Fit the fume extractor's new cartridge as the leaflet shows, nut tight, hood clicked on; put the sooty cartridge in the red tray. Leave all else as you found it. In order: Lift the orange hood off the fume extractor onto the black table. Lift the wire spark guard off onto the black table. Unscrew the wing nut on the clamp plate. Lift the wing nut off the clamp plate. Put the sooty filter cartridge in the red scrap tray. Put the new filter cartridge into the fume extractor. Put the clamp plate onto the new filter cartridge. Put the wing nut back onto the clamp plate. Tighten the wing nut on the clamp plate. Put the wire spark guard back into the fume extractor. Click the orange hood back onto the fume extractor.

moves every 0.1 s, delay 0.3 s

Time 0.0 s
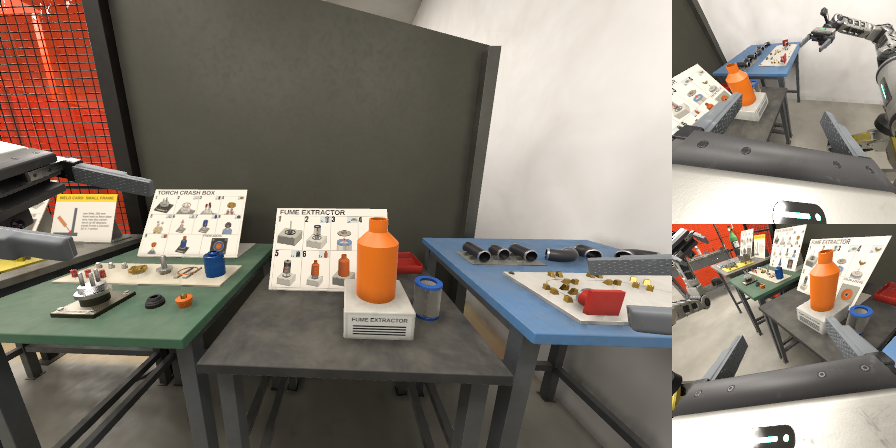C513 R572530305422527557558496581110e628539206 L444510307594525523514534407110e388567280 E510513

hold
R500498500 L500498500
R500494500e500494500 L500494500e500494500
R500488500e500487499 L500488500e500488500
R500482500e500482500 L500482500e500482500
R500478500e500481501 L500478500e499478500
R500474500e501481503 L500474500e498474500
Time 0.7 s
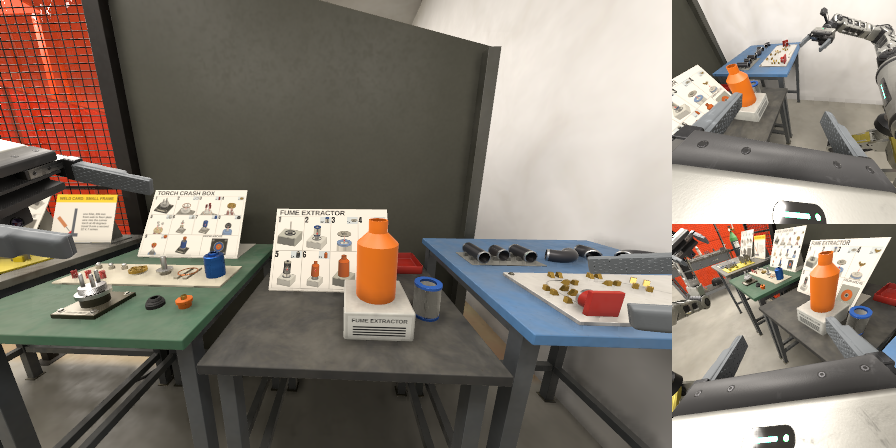C513 R572530305422527557558496581110e628539206 L444510307594525523514534407110e388567280 E510513

R500477500e500480501 L500476500e499476500
R500479500e500479500 L500479500e500479500
R500480500e500479500 L500480500e501481500
R500479500e500478500 L500479500e501479500
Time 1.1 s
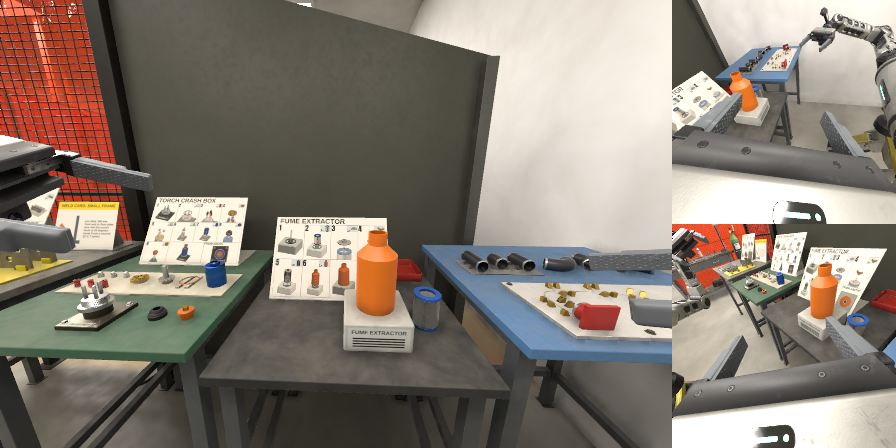C513 R572528305422527557558496581110e628539207 L444508307594525523514534407110e388565280 E510513

R500477500e500477500 L500477500e500477500
R500477500e500477500 L500478500e500477500
R500478500e500477500 L500478500e500478500
R500478500e500478500 L500478500e500478500
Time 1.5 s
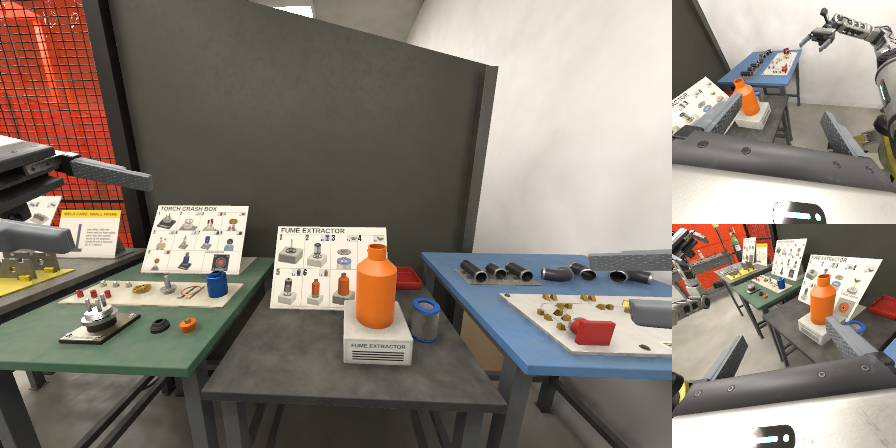C513 R572529305422527557558496581110e628539207 L444509307594525523514534407110e388565280 E510513

R500478500e500478500 L500478500e500478500
R500478500e500478500 L500479500e500479500
R500479500e500478500 L500480500e500480500
R500480500e500479500 L500480500e500480500
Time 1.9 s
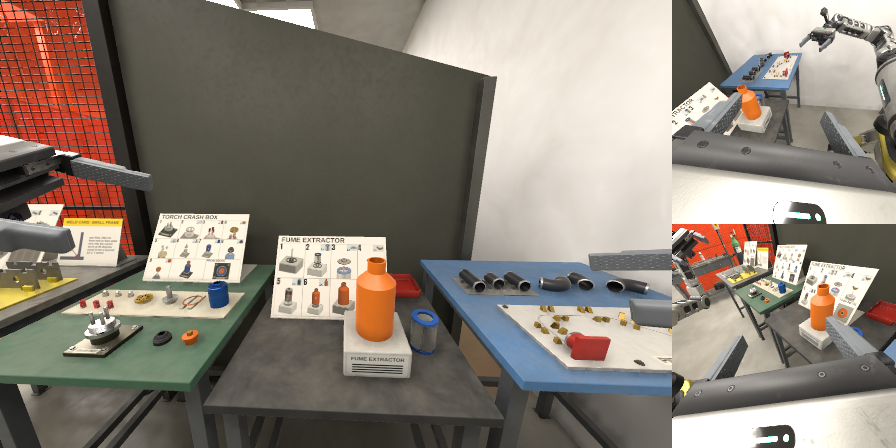C513 R572529305422527557558496581110e628540207 L444509307594525523514534407110e388566280 E510513

R500480500e500480500 L500479500e500479500
R500482500e500479499 L500481500e501482500
R500487500e499479497 L500487500e503487500
R500494500e499486498 L500494500
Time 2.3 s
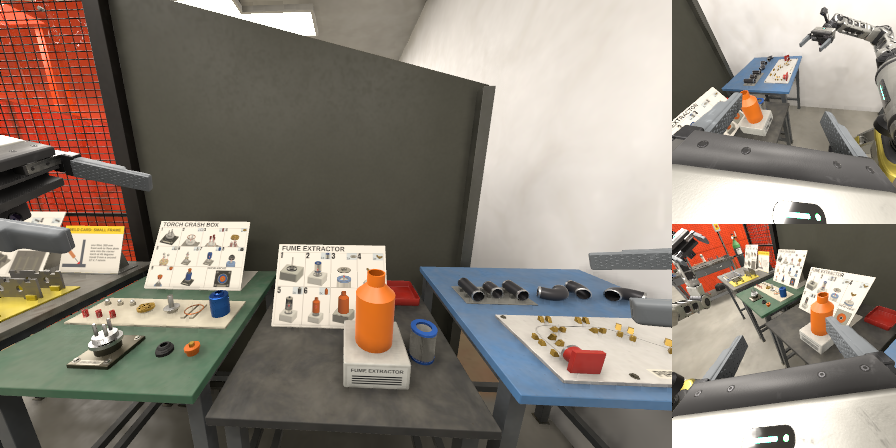C513 R572528305422527557558496581110e628539207 L444508307594525523514534407110e388565280 E510513

R500498500
hold
hold
L500499500
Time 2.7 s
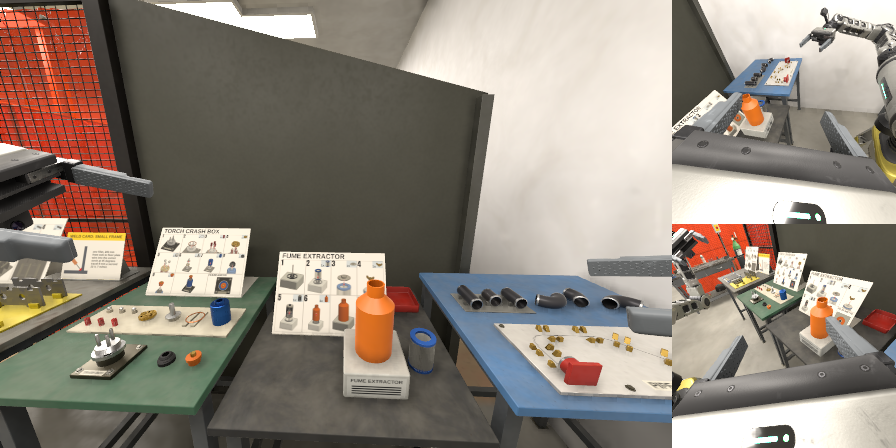C513 R572531305422527557558496581110e628539206 L444511307594525523514534407110e389567280 E510513

hold
B503500496
B511500487
B523499473
B535499460
R502501502 L502501503 B545498448
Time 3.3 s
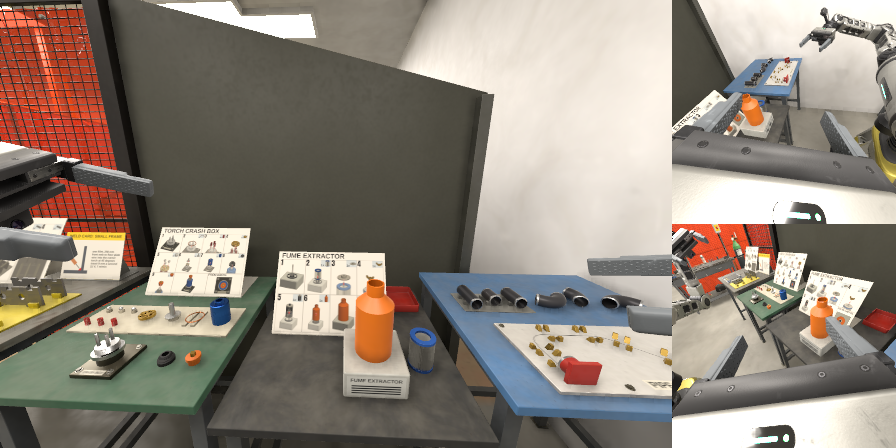C513 R572530305422527557558496581110e628539206 L444510307594525523514534407110e389567282 E510513

B553497439
B559496431
B564496426
R501500500 L501499501 B566496423
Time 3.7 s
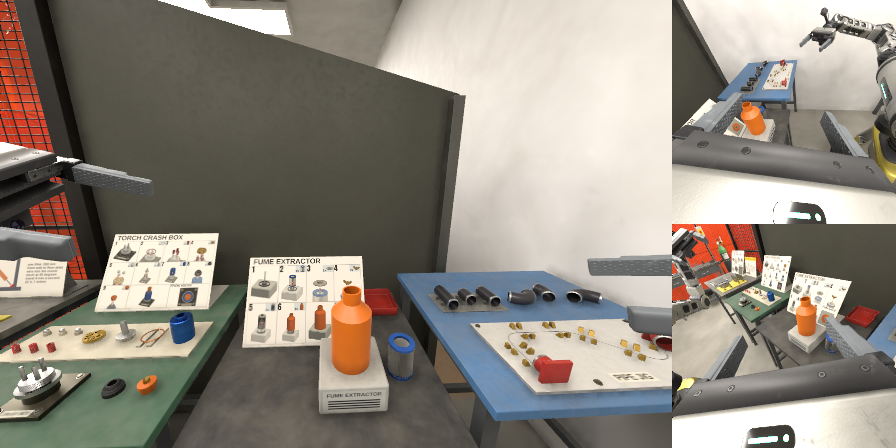C513 R572530305422527557558496581110e628539206 L444510307594525523514534407110e389567280 E510513

B566495423
B563495425
B559496430
B553497438
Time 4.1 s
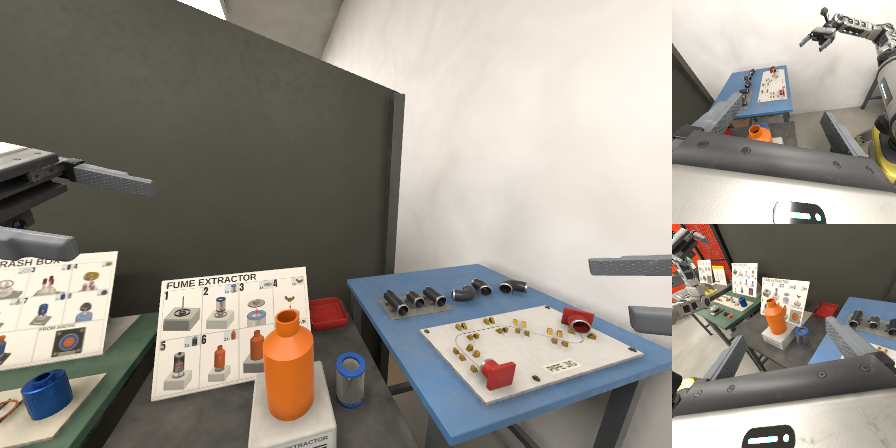C513 R572530304422527557558496581110e629538205 L444510307594525523514534407110e391567286 E510513

B545498447
B535498458
B525499470
R499499499 L499500497 B513500484
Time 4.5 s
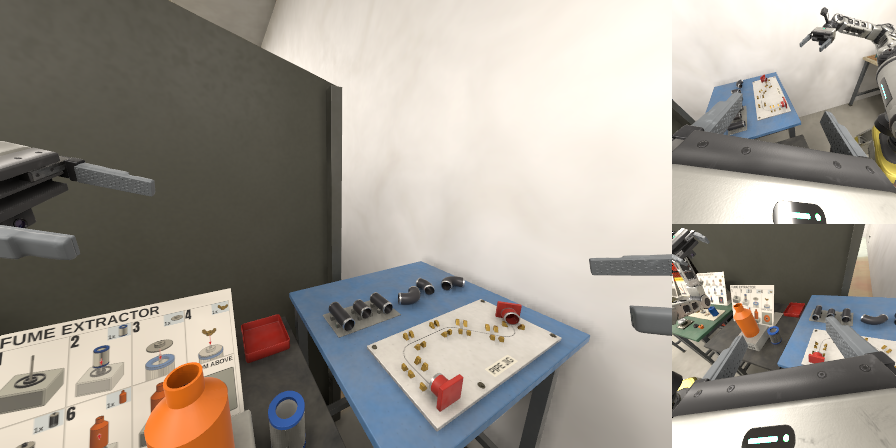C513 R572530304422527557558496581110e628538205 L444510307594525523514534407110e389567280 E510513

R498499500 L498500498 B504500497
B500500509
B499500518
B500500527
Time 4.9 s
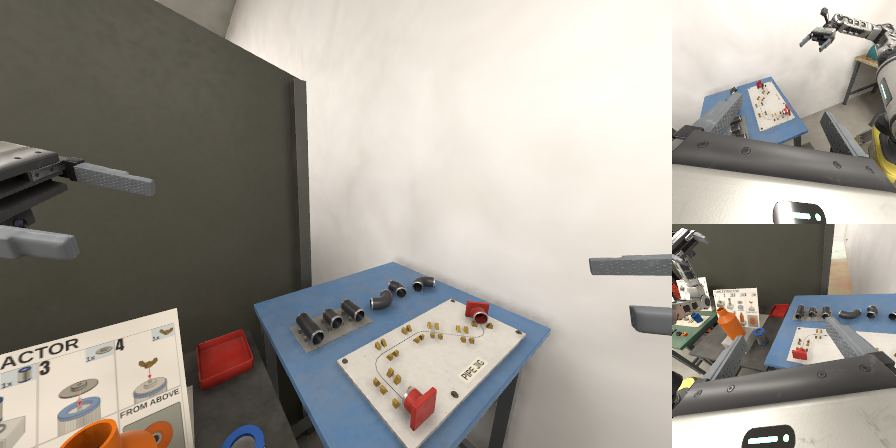C513 R572530305422527557558496581110e628539206 L444510307594525523514534407110e389567280 E510513

L499500500 B500500535
R499500500 B501500544
B501500551
B501500558
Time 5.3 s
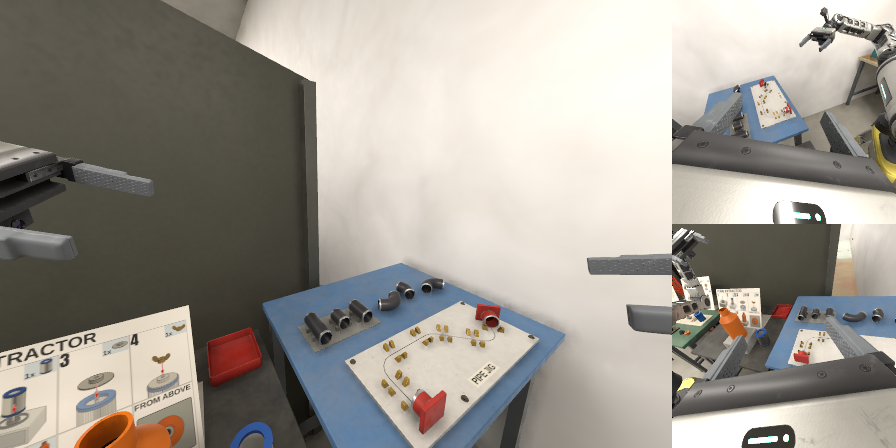C513 R572530305422527557558496581110e628539208 L444510307594525523514534407110e388567278 E510513

B500500565
R499500500 L499500499 B500500571
B500500575
B500500579
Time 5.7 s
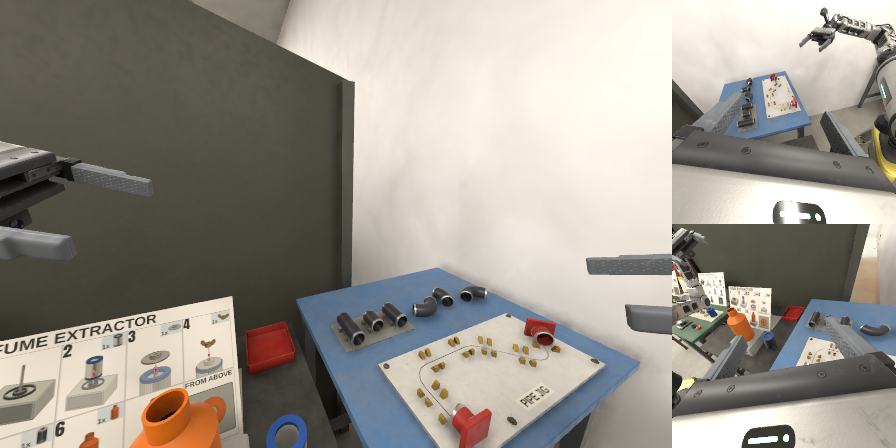C513 R572530305422527557558496581110e628539210 L443510307594525523514534407110e387567277 E510513

B500500582
R500500500 B500500583
B500500583
B500500583
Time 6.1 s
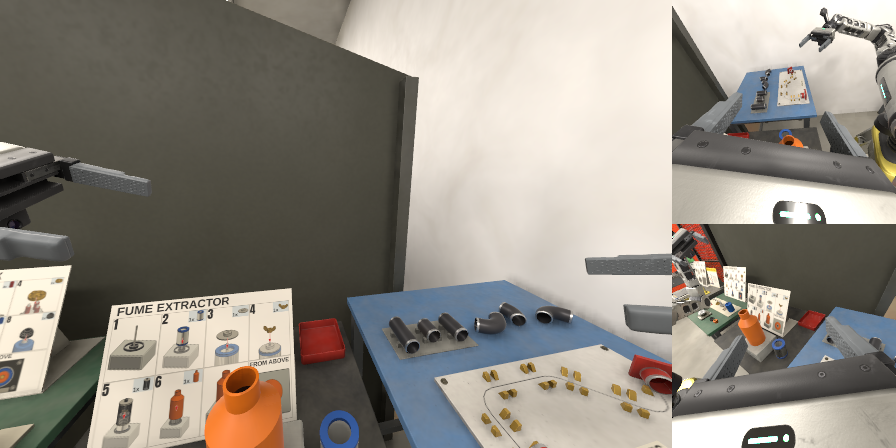C513 R571530305422527557558496581110e628539211 L443510306594525523514534407110e386567276 E510513

B500500582
B500500580
B500500576
B500500571
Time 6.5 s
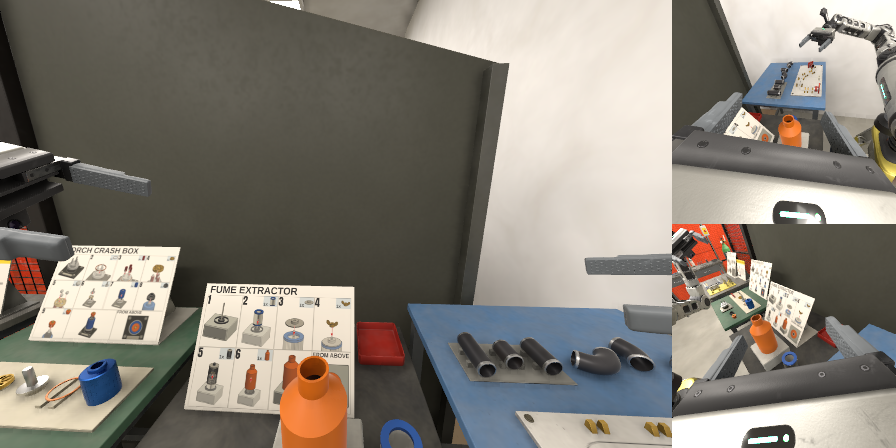C513 R571530305422527557558496581110e628539211 L443510306594525523514534407110e387567276 E510513

B500500566
B500500560
B500500553
L501500500 B500500545
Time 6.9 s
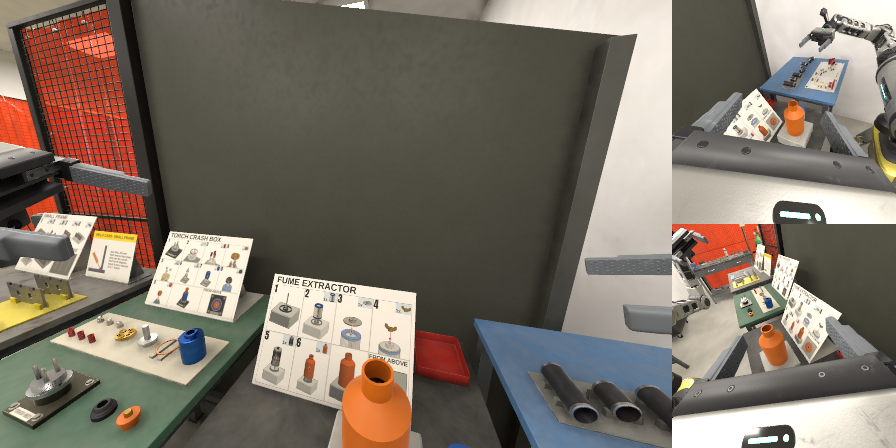C513 R571530305422527557558496581110e628539210 L443510306594525523514534407110e387567277 E510513

R501500499 B500500536
B500500528
B500500519
B500500510
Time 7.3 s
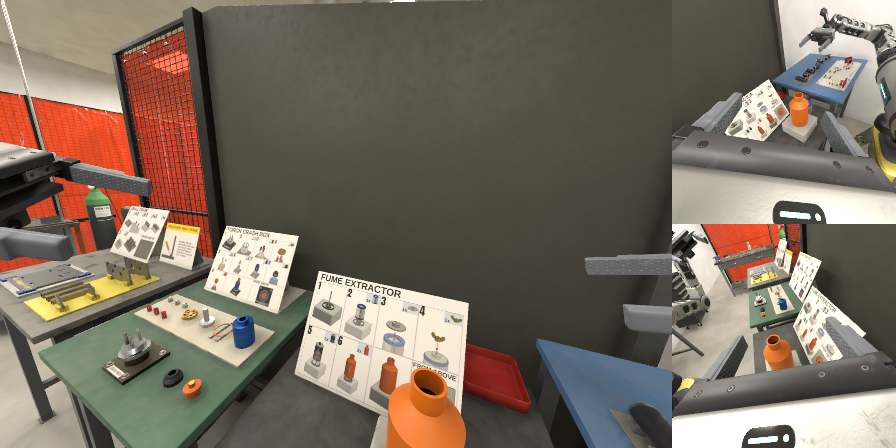C513 R571530305422527557558496581110e628539208 L443510306594525523514534407110e388567279 E510513

R501500500 L501500501
hold
hold
hold
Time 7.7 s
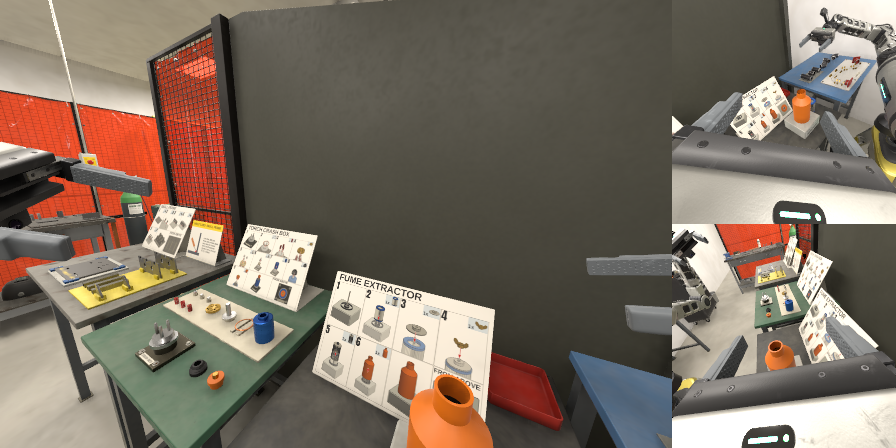C513 R572530305422527557558496581110e628539206 L444510307594525523514534407110e388567280 E510513

hold
E492510
E471536
E445569
E423598
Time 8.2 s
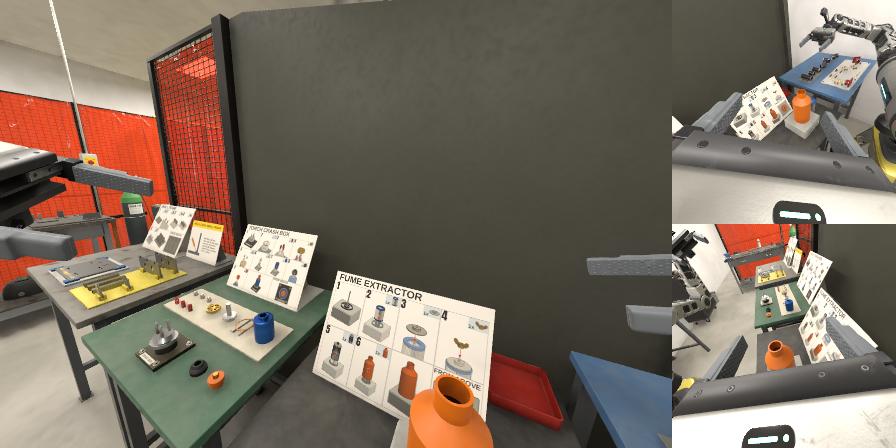C513 R571530305422527557558496582110e628539207 L443510306594525524514534407110e388567279 E509513

E414609
E421599
E444569
hold
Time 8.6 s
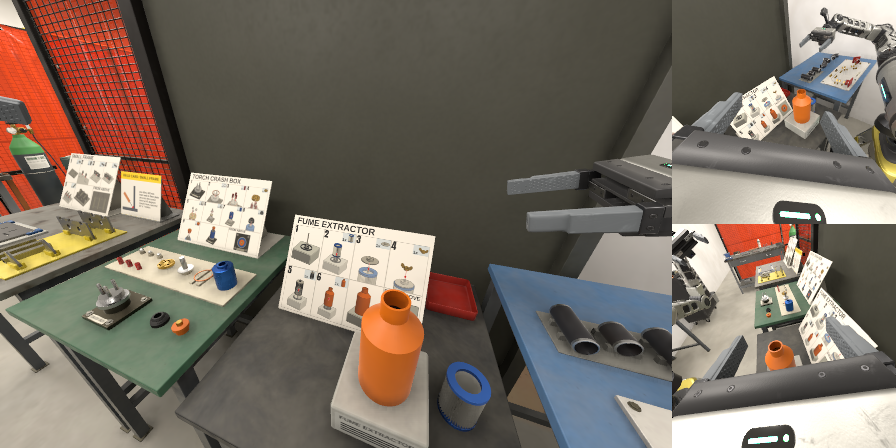C533 R548522322410527534534496594110e629530243 L424502289584525548539534414110e378559248 E494533

hold
hold
hold
hold
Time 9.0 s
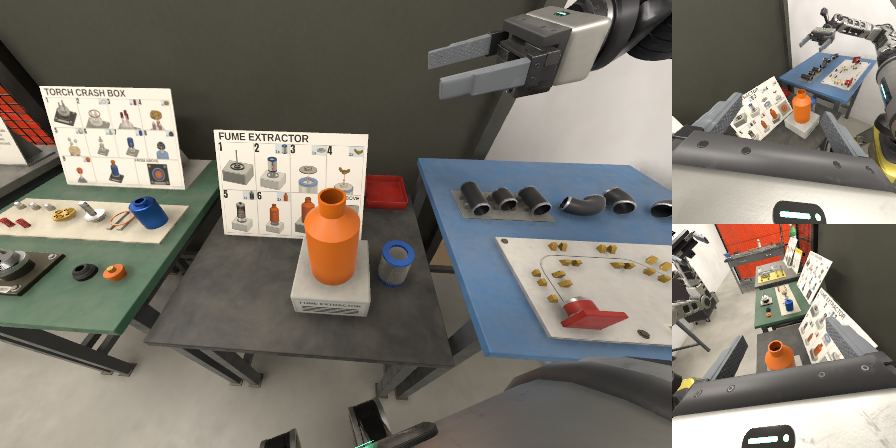C546 R529517332405527516515496599110e623525270 L413497276573525563554534423110e376554227 E483546

hold
R498506497496500498460 L507506510498498501472
R497512495492500495460 L515512520495496502500
R496518493488500492470 L522518529492495502500
R495521491486500491500 L526521533491494503500
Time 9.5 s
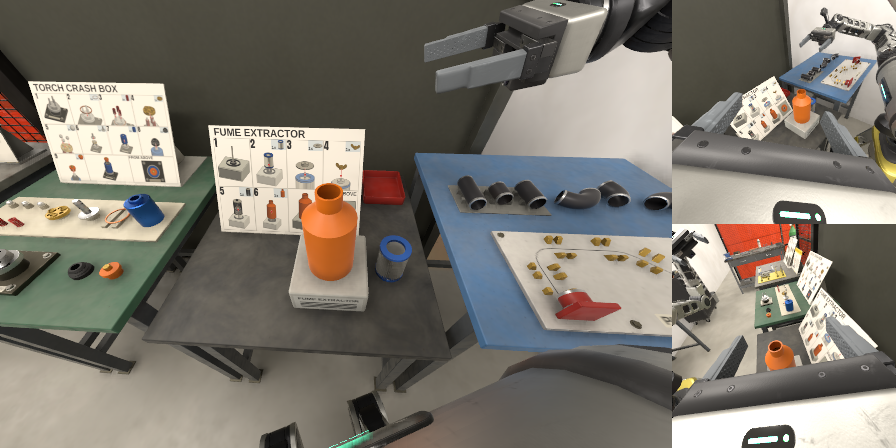C547 R528518332405528515515498599093e623525271 L414498277572526564555533424099e376554227 E483547

R495522491485501490500 L529524535491493504500
R497522492485503489500 L530525535490492504500e500491513
R498522493486504488500 L532526534489492503500e502491521
R498522494487505487500 L533526533489492503500
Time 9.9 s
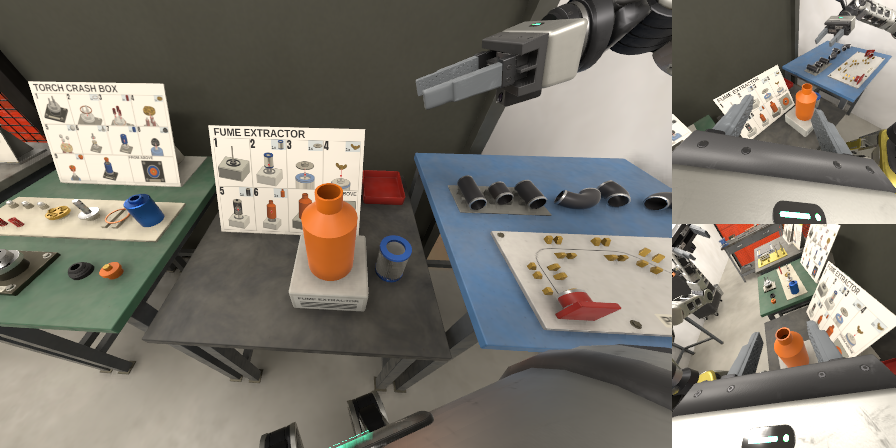C547 R526527328411544508517517597063e622527274 L426508292564539566561526425082e376551228 E483547

R500520496487506487500 L535526531489492504500
R501519497488508487500 L536527529489491504500
R502518499490509487500 L537527526489491504500
R503517500491510486500 L538527523488491504500
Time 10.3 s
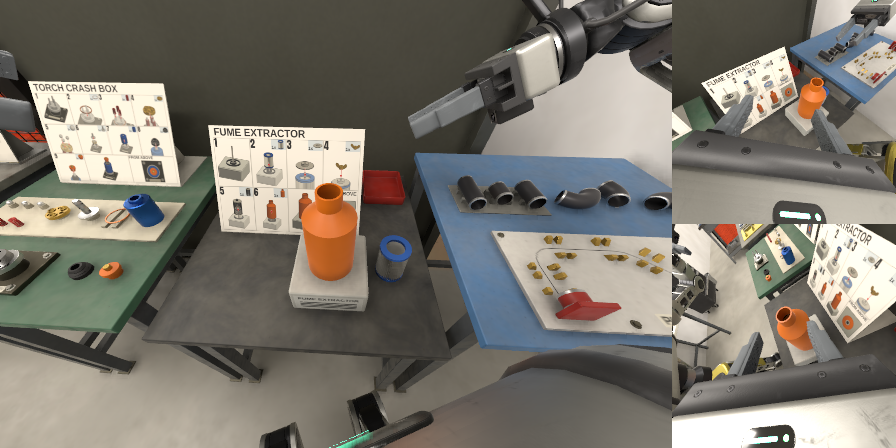C547 R525535326419559504527530591063e620530280 L439517305556552565568518428082e377547239 E483547

R505515501492511486500 L540527521488491504500
R506514502493512487500 L541528518488491505500
R506512503495513488500 L542527514487491505500
R507510505496514488500 L544526511487490505500
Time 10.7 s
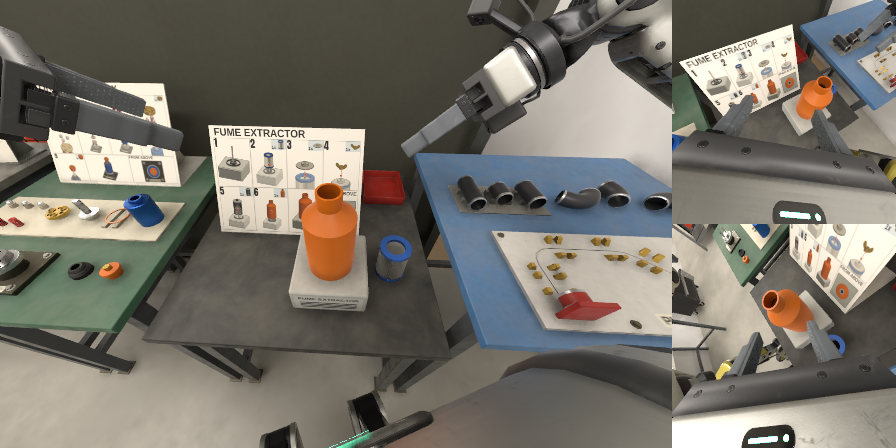C547 R527543326436576507549535580063e617533286 L457531316542567560576509436082e385543256 E483547

R508509506497515488500 L545526508487490504500
R509507506498515489500 L545525504487491504500
R509505507500515490500 L543522500488491504500e538485527
R509504508500516490500 L541519498489492504500e535484522
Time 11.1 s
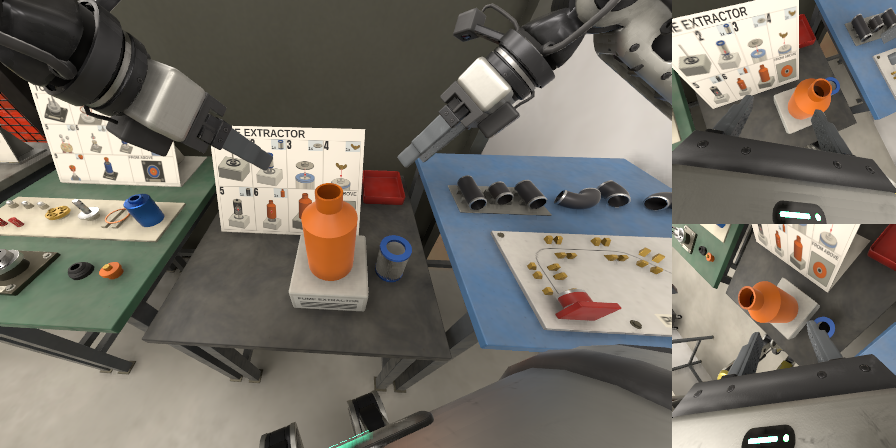C547 R530547328450586513568529568063e613534291 L473541320531579552584504445082e400539273 E483547

R510502508501517491500 L533515497491494503500e530484516
R510500509503517491500 L524511497494496502500e520484510
R510498509504517492500 L515506498496497501500e512489506
R510496509505517493500 L509504499e508496504
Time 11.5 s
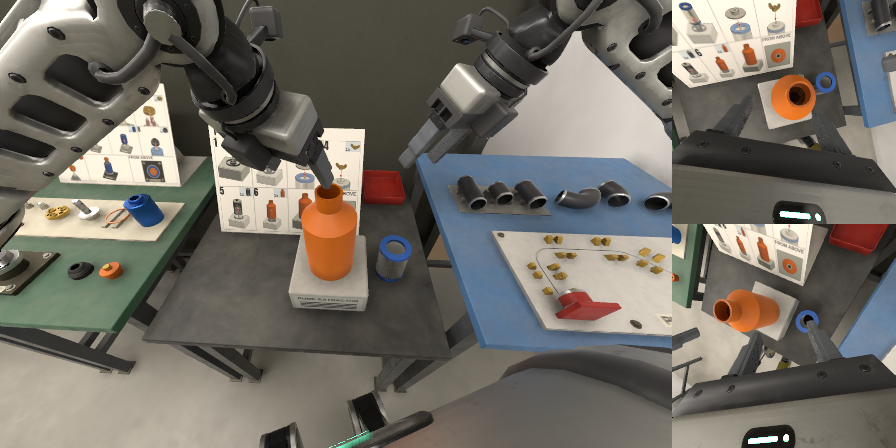C547 R534548331469592524587517547063e610533295 L491550319520589540590500456082e416532283 E483547

R510496509505516494500 L504502500499499500500
R510496508505515495500
R508496507504512496500
R506496505503509497500e498493503
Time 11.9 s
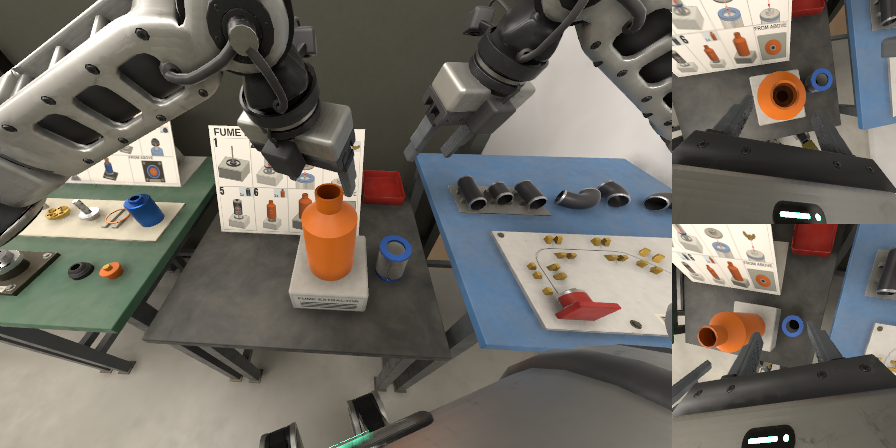C547 R538547335484592535596506527063e607532299 L495551319518591538591500458082e420530285 E483547

R504497503502506498500e500493501
R503499501501503499500e501495500
R501500501501501499500e499498500
Re499499500 L500500500
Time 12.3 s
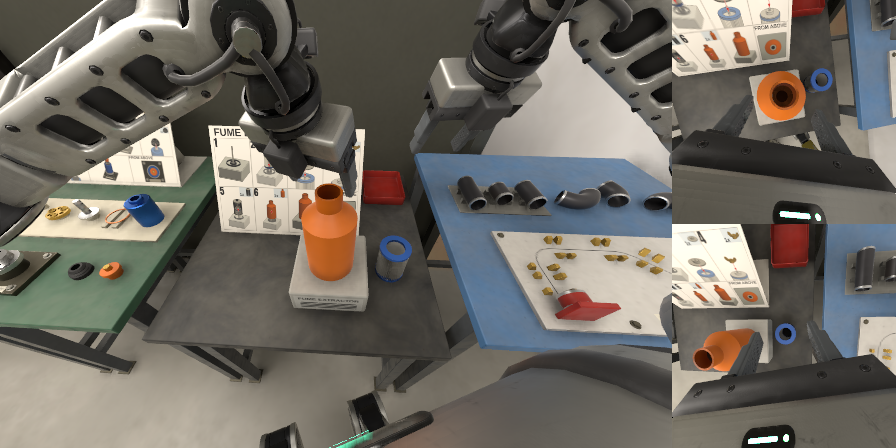C547 R541546337494591541599501513063e606530300 L495552319518591539591500458082e420530285 E483547

hold
hold
L502509503
L503518507
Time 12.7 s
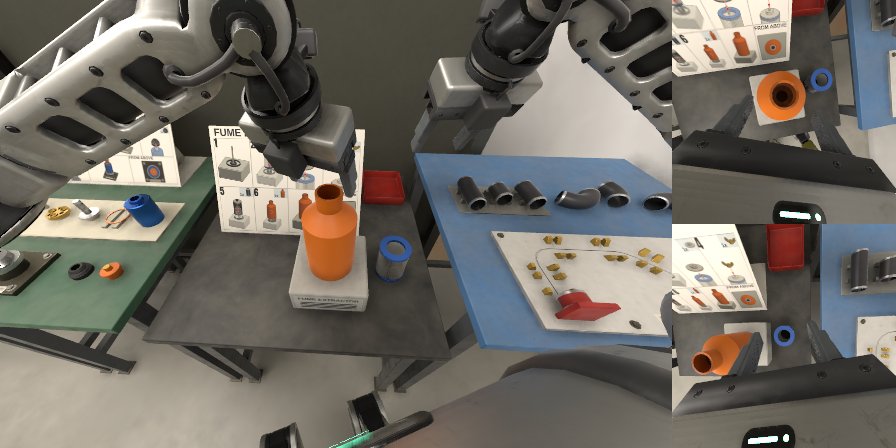C547 R541546337495591542599500512063e606530300 L495552319518591538591500458082e420530285 E483547

L504524510
L504525511
L504521509
L503514506
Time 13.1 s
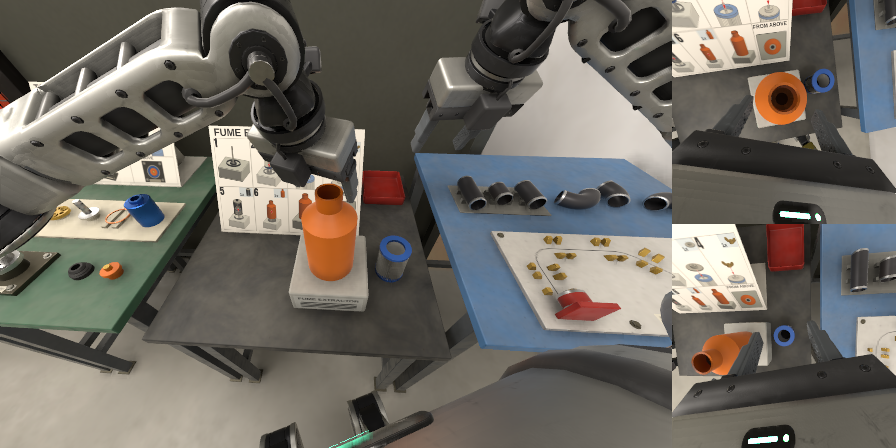C547 R541546337495591542599500513063e606530300 L496558322518591538591500458082e420533285 E483547

L502509504
L501506502
L500503501
hold
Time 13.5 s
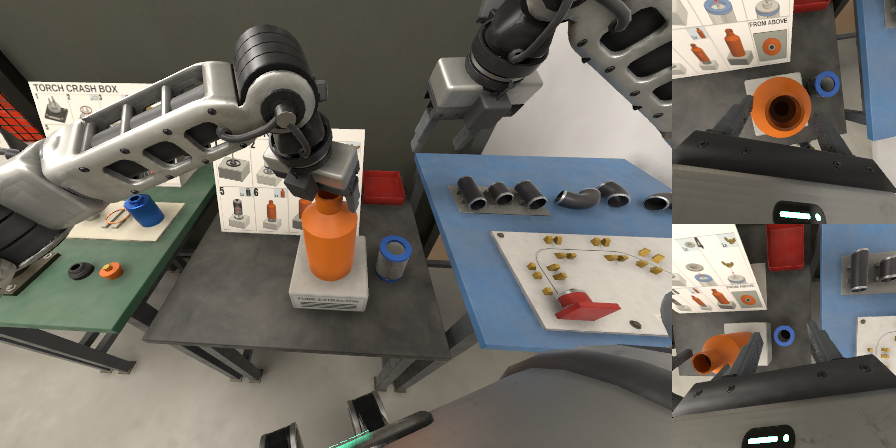C547 R541546337495591542599500513063e606530300 L497565325518591538591500458082e421537285 E483547

L500500500
L500500500500500500460
L500500500500500500460
L500500500500500500460
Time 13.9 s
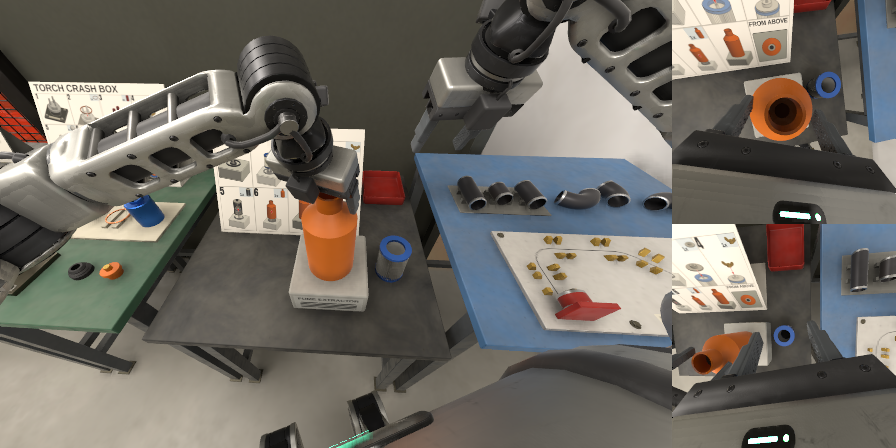C547 R541546337495591542599500513063e606530300 L497566325518591539591500458082e421537285 E483547

L500500500500500500490
L500500500500500500490
L500500500500500500490
hold
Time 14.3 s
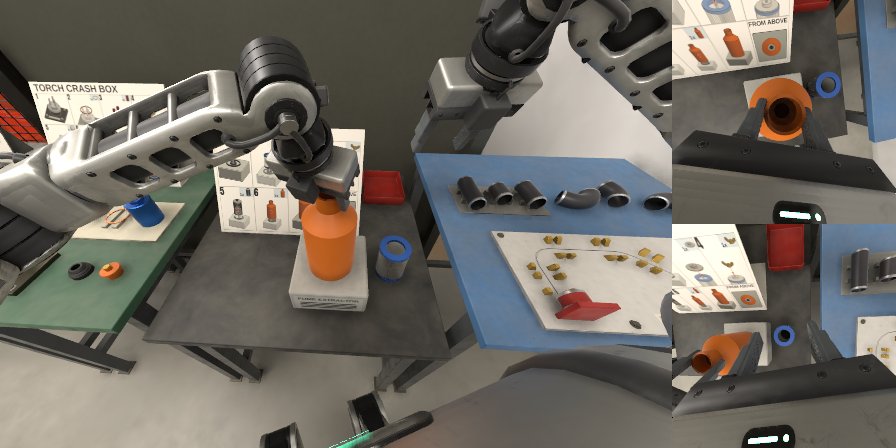C547 R541546337495591542599500513063e606530300 L497566325518591538591500458048e421537285 E483547

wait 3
L500490500
L500478500
L500462500
L500454499
L500447500
L500444500e509463500
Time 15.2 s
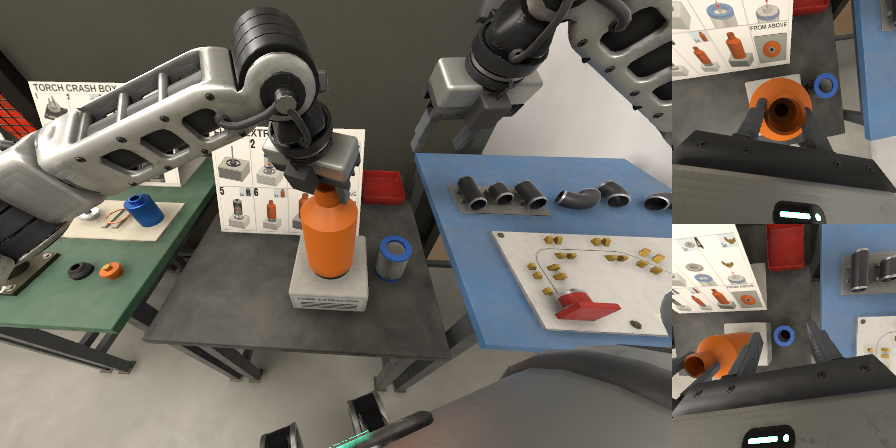C547 R541546337495591542599500513063e606530300 L497555325518591538591500458048e422532286 E483547

L501443500e507456496
R499501499 L498444500e505453492
R490504496499497500500 L489450502501497500500e498458488
R479509492499493500500 L477461505501494500500e489466485
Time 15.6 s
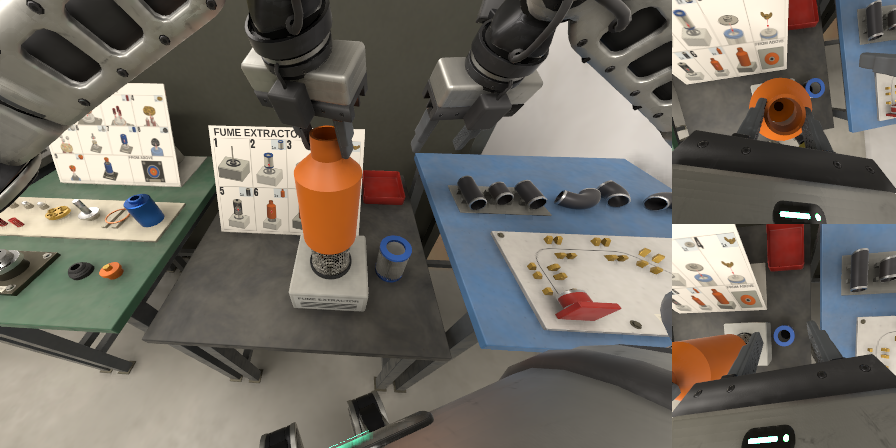C547 R541546337495591542599500512063e606530300 L497534325518591538591500458048e425517285 E483547

R467514488499489500500 L461482509500491500500e476481484
R459517484499486499500 L450501511500488500500e467498486
R452519482499484499500 L445514512500486500500
R450521481498482500500 L447519512500487500500
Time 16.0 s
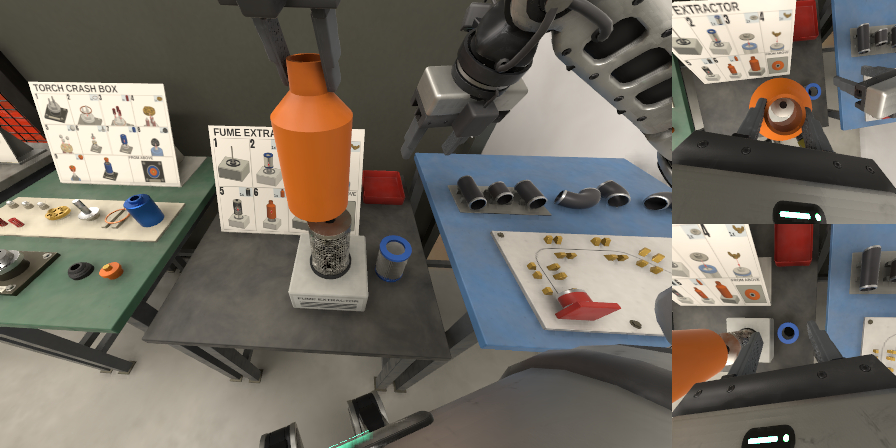C547 R533549334491591540598500521063e602531304 L488518327515591540594500465048e421502280 E483547

R452521481498483500500 L453527510500488500500
R455519482499484500500e467507518 L460535508500490500500
R462516485499487500500 L469545506500493500500
R471512489499490500500 L479550504500495500500
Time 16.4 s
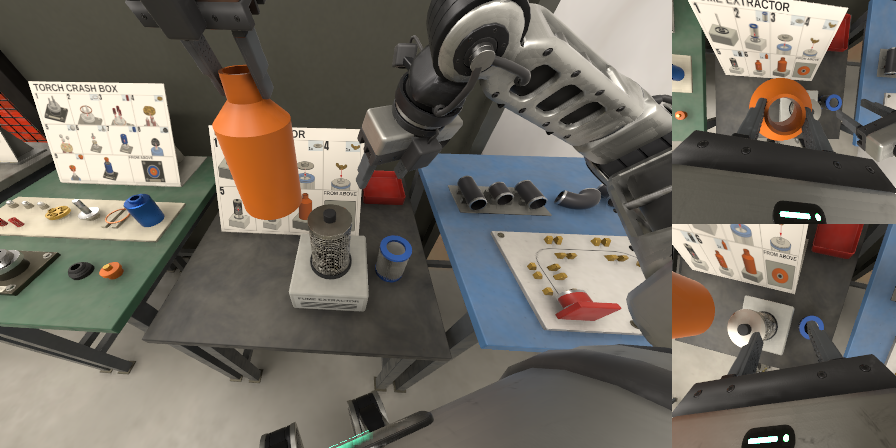C547 R513558326483592535590500545063e589535313 L466527332507590542599500483048e407508275 E483547

R482508493499493500500 L489554502500497500500
R490504496500496500500 L496555500
R495502498500498500500 L499555499
Re498501500 L500554499e496532498
